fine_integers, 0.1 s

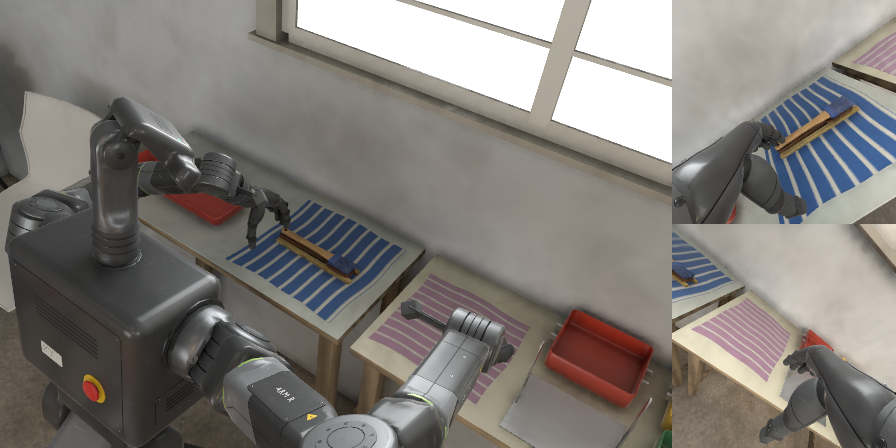R 342 -474 938, 0 0 -100, 100 0 0, 95, tips 15 -8 124, 21 101 125, 4 102 125, -12 102 122, -28 101 104. L 467 59 867, 0 -12 -99, -100 8 -1, 87, tips 15 3 124, 21 -96 125, 4 -101 125, -12 -102 122, -28 -101 104. Base. Camera -319 -608 1757, 65 41 -64, 58 -81 7
34184,-47432,93798,-22194,-22208,-5,9477,1507,-826,12416,2101,10120,12549,399,10183,12529,-1248,10200,12171,-2822,10113,10410,46681,5867,86666,20666,-22449,1346,8728,1515,339,12386,2123,-9639,12507,400,-10139,12513,-1224,-10222,12191,-2833,-10126,10404,0,0,0

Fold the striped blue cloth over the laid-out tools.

34864,-45145,93378,-22081,-22257,-153,7343,1507,374,12416,2101,8920,12549,399,8983,12529,-1248,9000,12171,-2722,9213,10810,46451,6138,86391,20667,-22443,1347,6356,1515,-1061,12386,2123,-8339,12507,400,-8939,12513,-1224,-9122,12191,-2733,-9126,10804,-4,-7,0
